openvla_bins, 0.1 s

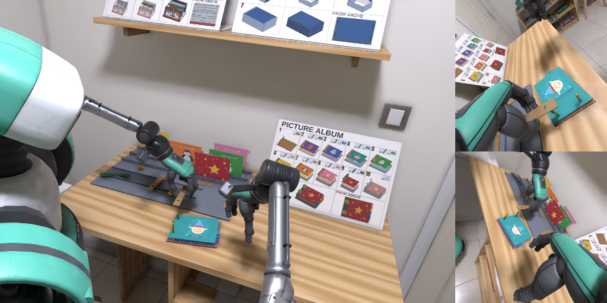R 30 179 782, -8 90 44, -39 -43 81, 86, tips 15 -4 124, 24 97 126, 6 97 125, -10 41 66, -21 39 60. L -146 136 1005, -6 88 46, -99 -12 9, 15, tips 15 -31 124, 24 -61 125, 6 -62 125, -10 -42 56, -22 -42 51. Base. Camera 679, 8 -89 -45

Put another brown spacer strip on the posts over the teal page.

128 128 128 128 128 128 227 128 128 128 128 128 128 128 128 128 128 128 128 128 128 128 133 136 118 130 126 127 1 128 128 128 128 128 128 128 128 128 128 128 128 128 128 128 128 128 128
